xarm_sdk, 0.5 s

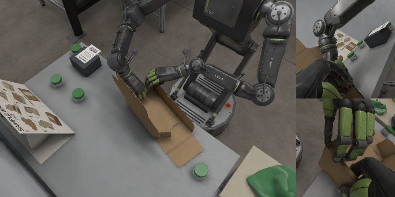R 520 -126 812, -5 -11 -99, -6 99 -11, 7, tips 18 45 123, 21 68 125, 4 66 125, -12 61 122, -27 63 109. L 445 -87 857, 38 -34 -86, -62 59 -51, 48, tips 15 -15 125, 21 -78 125, 4 -79 125, -12 -79 122, -28 -81 109. Base. Camera 959 356 1801, -38 -36 -85, -66 75 -2
right.set_servo_cartesian([520.4, -125.9, 812.4, -173.6, -3.1, -176.9])
right.set_gripper_position(59)
right.move_thumb(18.3, 45.3, 123.3)
right.move_index(20.5, 68.3, 125.5)
right.move_middle(4.4, 65.5, 124.8)
right.move_ring(-12.1, 61.2, 121.5)
right.move_little(-27.4, 63.0, 109.5)
left.set_servo_cartesian([445.4, -87.2, 857.4, -149.2, 0.6, -133.0])
left.set_gripper_position(426)
left.move_thumb(15.3, -15.4, 124.6)
left.move_index(21.4, -78.1, 125.3)
left.move_middle(3.9, -78.9, 124.8)
left.move_ring(-12.4, -78.9, 121.8)
left.move_little(-27.6, -80.7, 108.8)
base.move(0.0, 0.0, 0.0)

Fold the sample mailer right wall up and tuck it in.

right.set_servo_cartesian([520.0, -126.6, 810.2, -173.6, -3.4, -176.7])
right.set_gripper_position(139)
right.move_thumb(18.1, 39.9, 123.0)
right.move_index(20.3, 74.3, 125.8)
right.move_middle(4.9, 70.9, 124.8)
right.move_ring(-12.1, 66.3, 121.6)
right.move_little(-27.4, 68.1, 109.5)
left.set_servo_cartesian([443.9, -83.6, 827.5, -153.9, -0.1, -132.5])
left.set_gripper_position(293)
left.move_thumb(15.3, -15.8, 124.6)
left.move_index(21.4, -78.2, 125.2)
left.move_middle(4.6, -56.9, 123.1)
left.move_ring(-12.4, -78.8, 121.8)
left.move_little(-27.7, -80.5, 108.8)
